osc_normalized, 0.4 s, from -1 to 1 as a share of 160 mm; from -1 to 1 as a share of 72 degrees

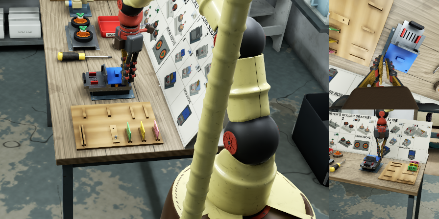R 675 -70 82, 0 0 -100, 99 10 0, 8. Base. Camera -655 734 1113, 65 -48 -60, -53 -84 10

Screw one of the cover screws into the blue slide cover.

[0.009, -0.003, -0.001, 0.001, 0.002, -0.227, 0.90, 0.000, 0.000, 0.000]
